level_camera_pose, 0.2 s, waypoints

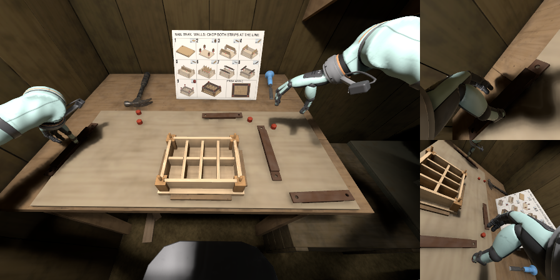R 243 275 359, 0 100 0, -81 0 58, 60, tips 13 3 105, 20 75 105, 6 75 105. L -519 408 334, 1 100 -1, 99 -1 -15, 46, tips 13 -10 105, 17 -69 106, 3 -69 105. Base. Head 1 42. Camera 460, 0 77 63, 100 0 0
R561569340500600500419500558060t500500500i500500500m500500500 L370602334501600499599499485046t500500500i500500500m500500500 B500500500 E500500

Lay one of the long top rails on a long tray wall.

R561569340500600499419500559061t499499500 L369602334500600500599500488046 B501500500
